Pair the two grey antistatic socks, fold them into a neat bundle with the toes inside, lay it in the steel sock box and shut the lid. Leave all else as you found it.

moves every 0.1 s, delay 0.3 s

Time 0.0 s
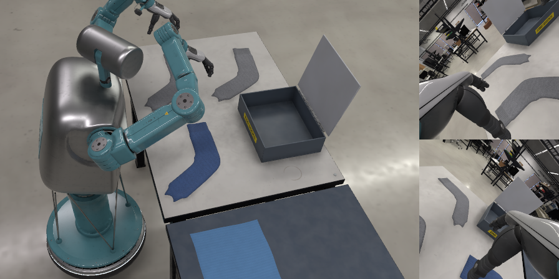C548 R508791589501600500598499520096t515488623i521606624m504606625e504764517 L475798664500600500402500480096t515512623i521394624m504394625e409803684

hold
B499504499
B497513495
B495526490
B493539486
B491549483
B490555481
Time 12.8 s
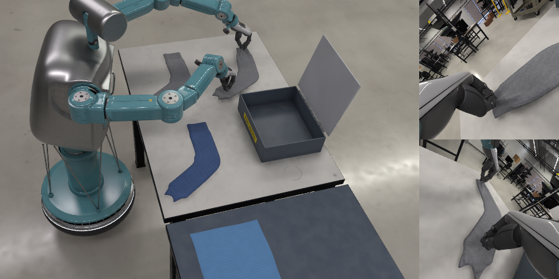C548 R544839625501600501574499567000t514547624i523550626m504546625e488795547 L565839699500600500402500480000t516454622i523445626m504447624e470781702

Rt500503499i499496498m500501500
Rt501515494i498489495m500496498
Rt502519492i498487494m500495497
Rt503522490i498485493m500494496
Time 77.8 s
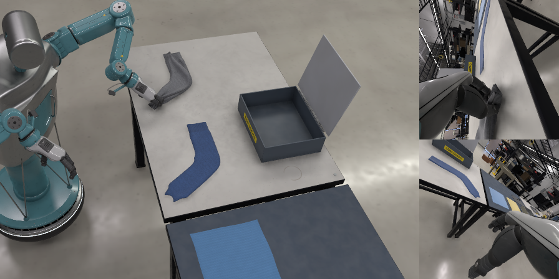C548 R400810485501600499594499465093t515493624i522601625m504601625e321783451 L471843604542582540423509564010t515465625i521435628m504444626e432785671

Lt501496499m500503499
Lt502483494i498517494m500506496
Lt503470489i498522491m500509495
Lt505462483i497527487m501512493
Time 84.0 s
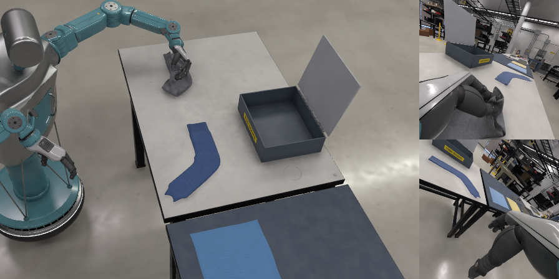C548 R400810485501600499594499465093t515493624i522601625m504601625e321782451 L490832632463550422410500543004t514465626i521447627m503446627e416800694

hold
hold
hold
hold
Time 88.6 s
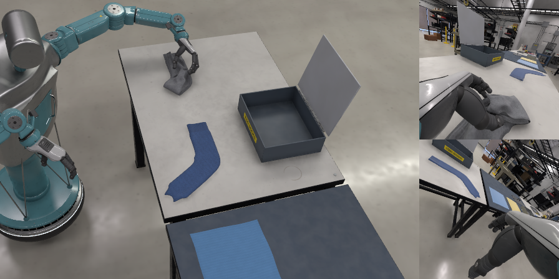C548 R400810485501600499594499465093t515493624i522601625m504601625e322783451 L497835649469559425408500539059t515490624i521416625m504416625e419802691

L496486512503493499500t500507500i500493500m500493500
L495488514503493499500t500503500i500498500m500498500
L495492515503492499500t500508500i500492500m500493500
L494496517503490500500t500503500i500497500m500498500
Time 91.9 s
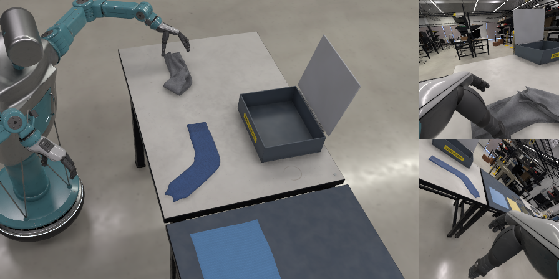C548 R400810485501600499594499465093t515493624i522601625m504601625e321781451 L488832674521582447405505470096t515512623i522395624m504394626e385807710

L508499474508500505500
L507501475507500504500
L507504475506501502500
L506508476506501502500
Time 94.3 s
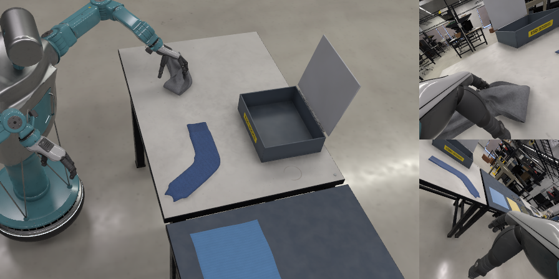C548 R400809485501600499594499465093t515493624i522601625m504601625e321781451 L486838642508595470404500472096t515512623i522395624m504394626e406797701

hold
L499500499
L497500498
L495500498
L495499499
L496499499
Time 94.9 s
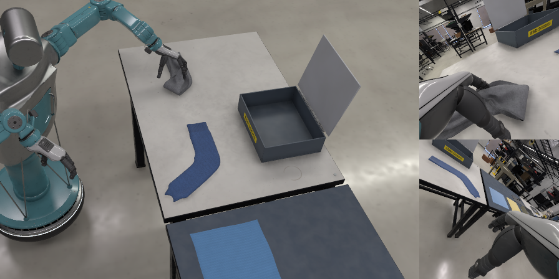C548 R400809485501600499594499465093t515493624i522601625m504601625e321781451 L485838642508595470404500472096t515512623i522395624m504394626e405797701

L497500498
L498500499
hold
hold
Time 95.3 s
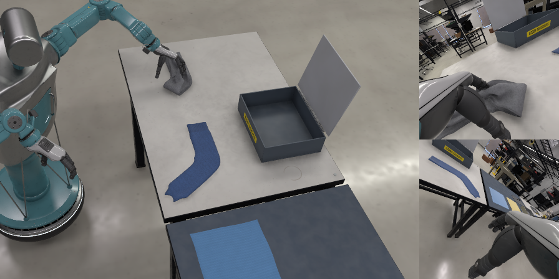C548 R400809485501600499594499465093t515493624i522601625m504601625e321781451 L483838641508595470404500472096t515512623i522395624m504394626e405797702

hold
L501500500
L502499500
L503498501
L504496501
L504496501
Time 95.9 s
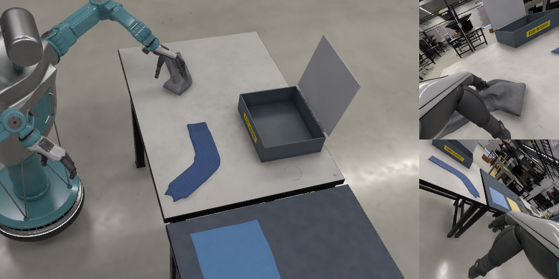C548 R400809485501600499594499465093t515493624i522601625m504601625e321781451 L483838641508595470404500472096t515512623i522395624m504394626e405797702

L504496502
L505495503
L506493504499500499500
L506491506497500499500
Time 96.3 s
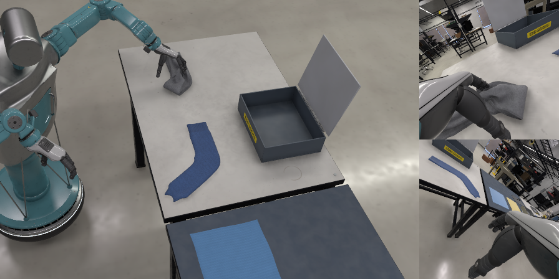C548 R400809485501600499594499465093t515493624i522601625m504601625e321781451 L485836642508595470404500472096t515512623i522395624m504394626e405797701

L506490510496499499500
L505489515495499498500
L503489518494499498500
L501492519494499498500
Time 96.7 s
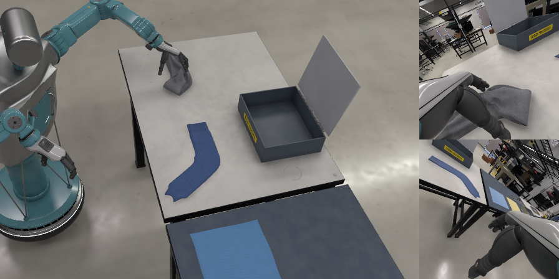C548 R400810485501600499594499465093t515493624i522601625m504601625e321781451 L487834643509595469404500472096t515512623i522395624m504394626e405796702

L500496519494499497500
L500499520494500497500
L499501522494500497500
L498502523494500496500
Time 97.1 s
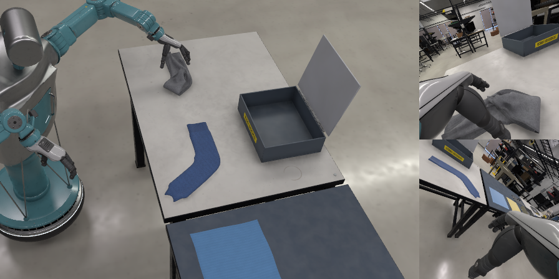C548 R400809485501600499594499465093t515493624i522601625m504601625e321781451 L488829650512591461404500471096t515512623i522395624m504394626e401799704

L498502524494500496500
L498503524494500496500
L498504523494500496500
L497505523494500497500
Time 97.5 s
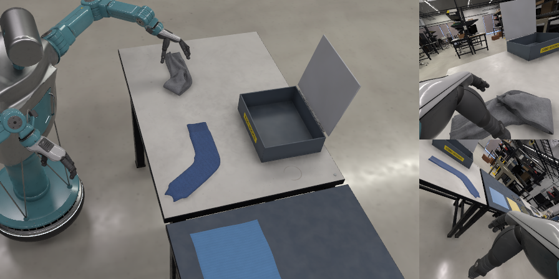C548 R400810485501600499594499465093t515493624i522601625m504601625e321781451 L488829658516587453405502470096t515512623i522395624m504394626e393804708

L497506524495499497500
L496507523495499497500
L496507522495500497500
L497508520496500497500e488505502
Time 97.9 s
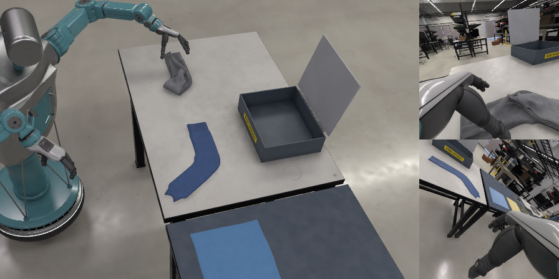C548 R400809485501600499594499465093t515493624i522601625m504601625e321781451 L487830668521582446405505470096t515512623i522395624m504394626e386809710

L497508518497500498500
L497507516497500498500
L497507514497500498500
L498505508
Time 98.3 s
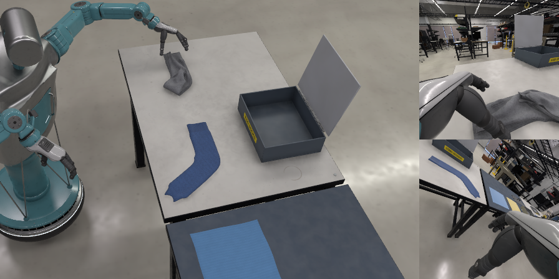C548 R400810485501600499594499465093t515493624i522601625m504601625e321781451 L486833677525577441405507469096t515512623i522395624m504394626e380813711

L499502503
hold
hold
L500502500
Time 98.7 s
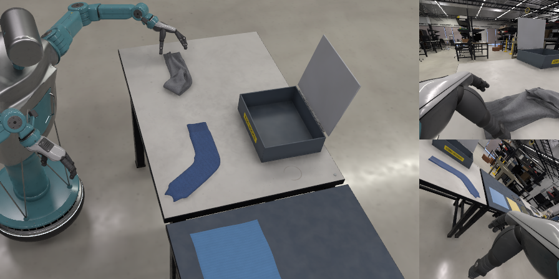C548 R400809485501600499594499465093t515493624i522601625m504601625e321781451 L485836683527574438405508469096t515512623i522395624m504394626e377815711

L500505499
L500507499
L500509499
L501510499
L501510499
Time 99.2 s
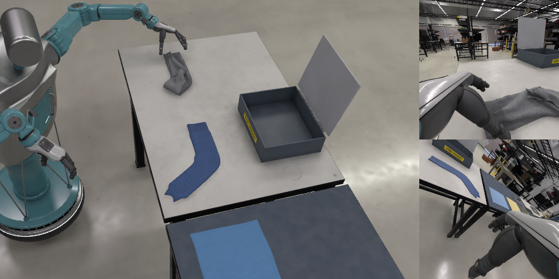C548 R400809485501600499594499465093t515493624i522601625m504601625e321781451 L485837683527574438405508469096t515512623i522395624m504394626e377815711

L500509499
L499509499
L500508499
L501506500
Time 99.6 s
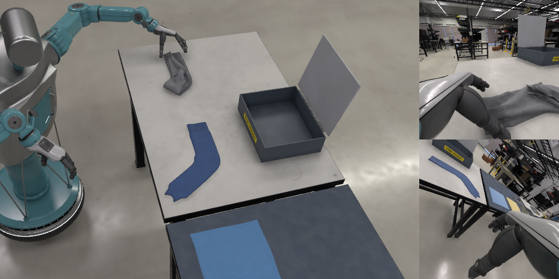C548 R400809485501600499594499465093t515493624i522601625m504601625e321781451 L485841682527574438405508469096t515512623i522395624m504394626e377815711

hold
hold
Lt500498501i499502501m500503500
L500502500t500495501i499504501m500502500
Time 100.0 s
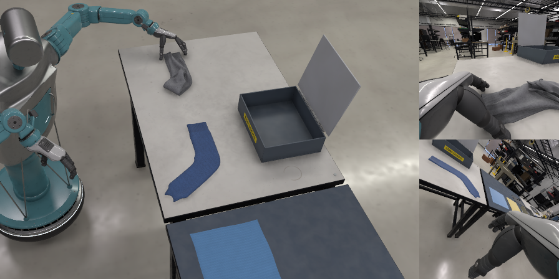C548 R400809485501600499594499465093t515493624i522601625m504601625e321781451 L485844682527574438405508469096t515512623i522395624m504394626e377816711

Lt500483504i499511503m500506501
L499502500t500469505i500519504m500512501
Lt500466503i500521503m500515501
L500502500500500499500t499471501i500517501
L500503500t498481499i500510499m500508500
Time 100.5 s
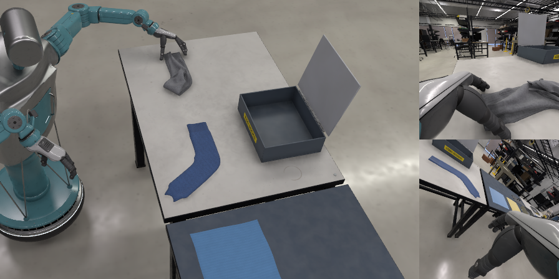C548 R400810485501600499594499465093t515493624i522601625m504601625e321781451 L485844682527574438405508469096t516511623i521398625m504394625e377816711

Lt498489497i500506498m499507499
L499502500501500500500t499481493i500519495m499521499
Lt499475490i500528492m499532497
L499502500500500500500t500488495i500516496m499521499
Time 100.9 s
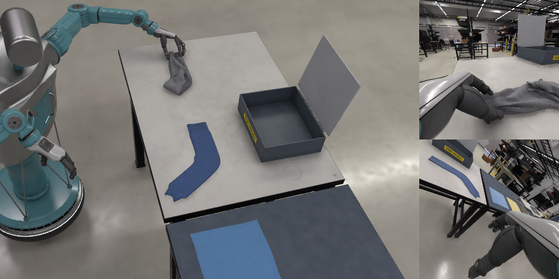C548 R400810485501600499594499465093t515493624i522601625m504601625e321781451 L485844682528573438405509469048t518477628i521422628m505406626e376816711

Lt498516502i500489501m499504499
Lt498520503m500498500
Lt498527502i500480501m500491500
Lt499519501i500486501m500488501
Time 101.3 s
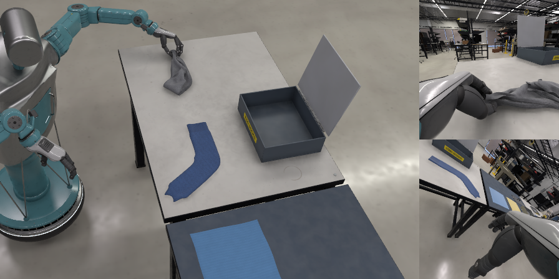C548 R400809485501600499594499465093t515493624i522601625m504601625e321781451 L485843682529574439406511469009t517459621i521441623m504428625e376816711

Lt500511500m499487501
Lt499508500i500496500m499489501
hold
Lt498506500
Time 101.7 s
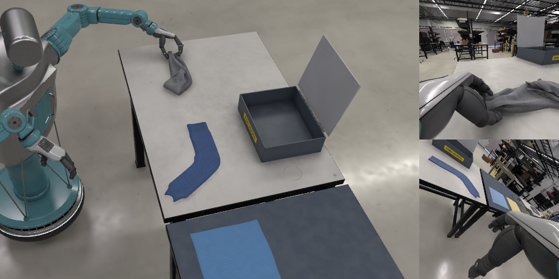C548 R400809485501600499594499465093t515493624i522601625m504601625e321781451 L485844682528574439405511469045t516482624i521422625m505423625e376817711

Lt498506500m499498500
Lt498499500i500503500m500503500
Lt499498500m500505500
Lt499495500i500505500m500510500
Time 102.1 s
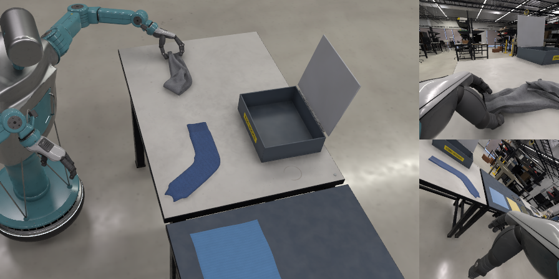C548 R400809485501600499594499465093t515493624i522601625m504601625e321781451 L485844682528574438405510469057t516488624i521418625m504414625e376817711

Li500505500m500510500
L500502500i500505500m500512500
Lt499496500i500505500m500505500
Lt499492500i500505500m499509499
L499502500t500497500i500505500m499506499
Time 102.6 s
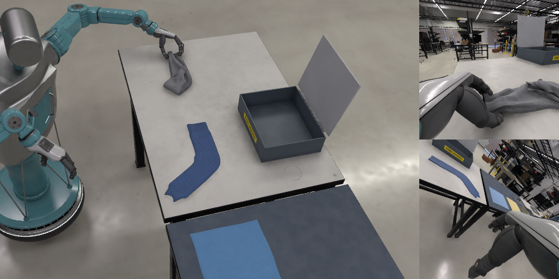C548 R400809485501600499594499465093t515493624i522601625m504601625e321781451 L485844682528574439405511469047t516484624i521424625m505420626e376816711

Lt500493500i500505500m499512499
Lt500497500i500505500m500511500
Lt500494500i500505500m500513500
L499502500t500491500i500505500m500506499
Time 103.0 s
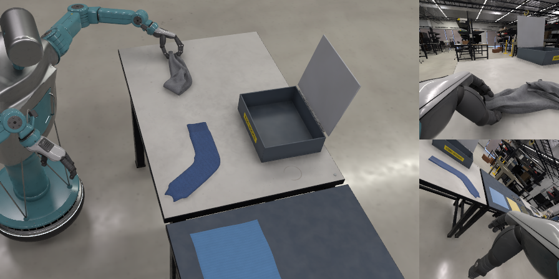C548 R400810485501600499594499465093t515493624i522601625m504601625e321781451 L485843682529574439405511469036t515478624i521430625m504424626e376816711

Lt500494500i500505500m499508499
L499503500500500501500t500491500i500505500m499508499
Lt500497500i500505500m500506499
L498503500t500496500i500505500m500508499
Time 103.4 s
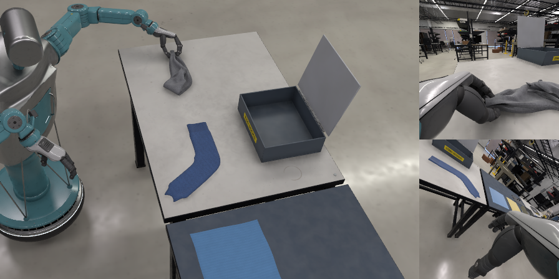C548 R400810485501600499594499465093t515493624i522601625m504601625e321781451 L485843682529574439406511469022t515471624i521436625m505432626e376816711

L498503499t500496500i500505500m500508499
Li500506500
Lt500495500i500506500m500508499
Lt500494500i500507500m500508499
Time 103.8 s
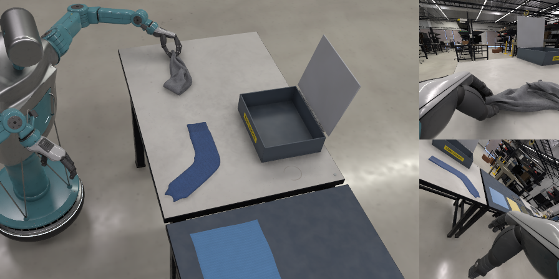C548 R400810485501600499594499465093t515493624i522601625m504601625e321781451 L485843682529574439406511469013t515466625i521441626m504436626e376817711

Li500508499m500509499
Lt500492499i500508498m500509498
Lt500495499m500510498
Lt500495498i500504499m500511497
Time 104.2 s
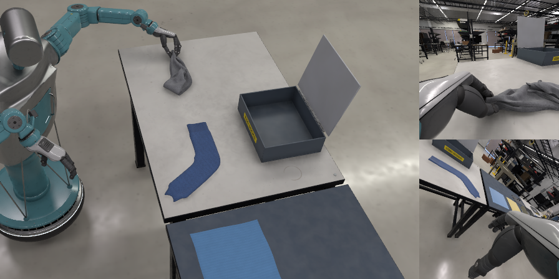C548 R400809485501600499594499465093t515493624i522601625m504601625e321781451 L485843682529574439406511469007t515464626i521445627m504440627e376817711

hold
Lm500511497
Lt501487496i499507497m500508496
L499504499501500502500t502475491i498514494m501511494
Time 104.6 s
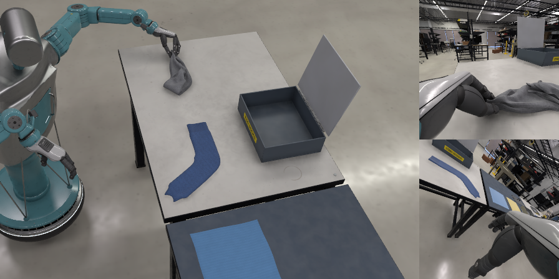C548 R400809485501600499594499465093t515493624i522601625m504601625e321781451 L485842682529573439406512469005t515466626i522449626m504442628e376817711

L499503499502500503500t504465485i497521490m501515492
L499500499504500504500t504463483i496523489m501515492
L500497499505499504500
L501495498505499504500t503466485i497521490m500513493
L501494497505500504500t502473490i498516493m499510495
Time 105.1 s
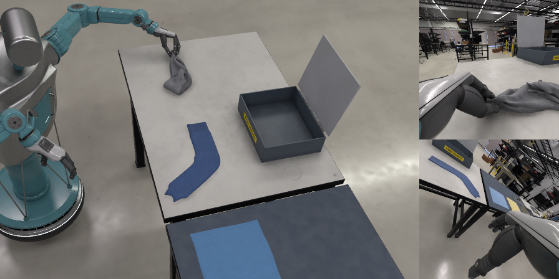C548 R400810485501600499594499465093t515493624i522601625m504601625e321781451 L485843682528575440405511469003t516465625i523449626m505444627e376816711

L501493497506500504500t502479493i498512495m500508496
L501492497507500505500m501508496
L502492496507500505500
L502493496507500505500
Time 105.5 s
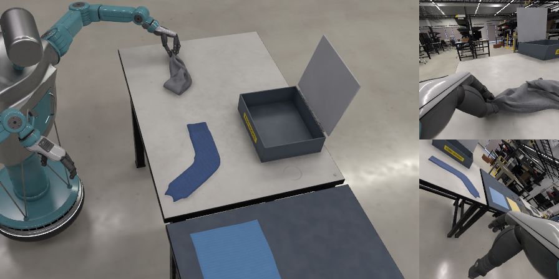C548 R400809485501600499594499465093t515493624i522601625m504601625e321781451 L485841681524580445405507469003t515465626i521449626m504445627e378814711

L502493496508499505500
L502491495508499506500
L502490495509500505500
L502491495509500505500
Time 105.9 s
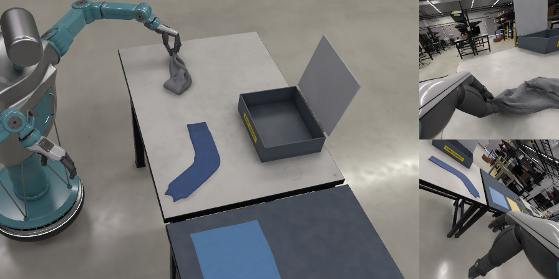C548 R400809485501600499594499465093t515493624i522601625m504601625e321781451 L485838680518587454405504470003t514465626i520449626m504445627e383810710

L502491494510500504500
L503490493511501504500
L503490492511502503500
L503489491511502503500
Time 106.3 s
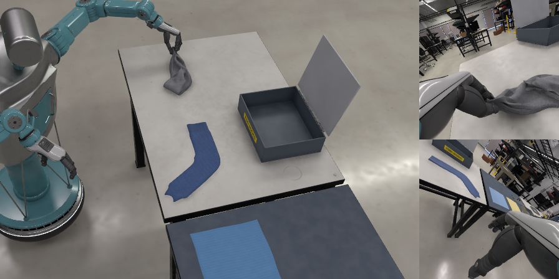C548 R400809485501600499594499465093t515493624i522601625m504601625e321781451 L486835679512593465405500469003t514465626i520449626m504445627e388807709

L502491493509501503500
hold
hold
hold
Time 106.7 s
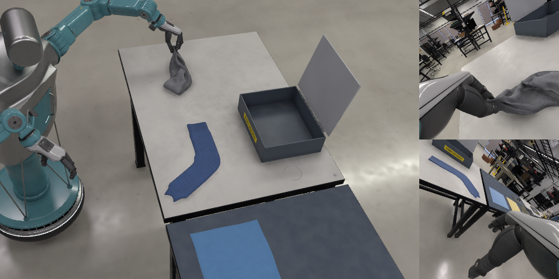C548 R400809485501600499594499465093t515493624i522601625m504601625e321781451 L487831676506598480404500471003t514465626i520449626m504445627e395802707

hold
Re497494501 L501497495505501501500e505487497
L503493491510501502500
L503490489512502503500
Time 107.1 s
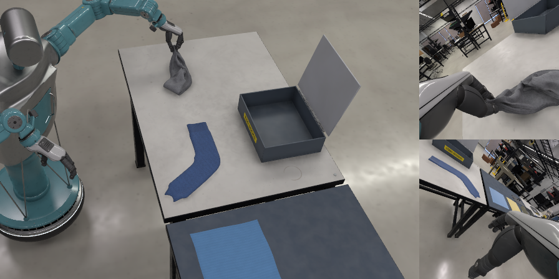C548 R400809485501600499594499465093t515493624i522601625m504601625e321781451 L487829676505599484404500471003t514465626i520449626m504445627e397801706

L504493491512502504500
L505492490512502504500
L503492490513502503500
L503492489513503502500
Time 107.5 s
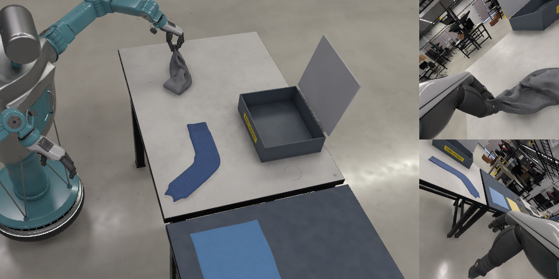C548 R400809485501600499594499465093t515493624i522601625m504601625e320780451 L487827673502600495404501473003t514465626i520449626m504445627e401795704

L504493489512503502500
L504493489512503503500
L504493489513503503500
L505494489513503502500
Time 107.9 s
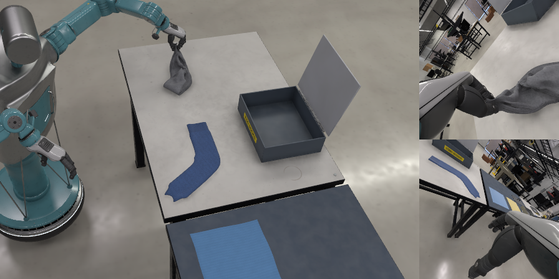C548 R400809485501600499594499465093t515493624i522601625m504601625e320780451 L489824670498599513403501476003t514465626i520449626m504445627e408790699

L505496488512503502500
L504497488512503503500
L503497488512503502500
L502498488512503502500
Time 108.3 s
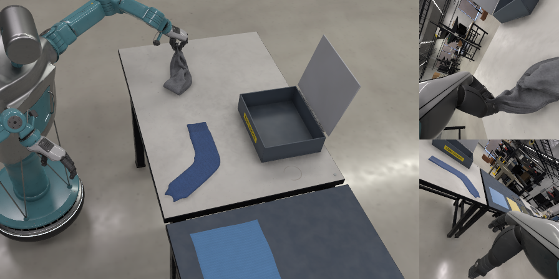C548 R400809485501600499594499465093t515493624i522601625m504601625e320780451 L491821666495595531402501481003t514465626i520449626m504445627e414785693

L502500487512504502500
L502502486511504501500
L501502486511504501500e511499486
L501502486511504501500
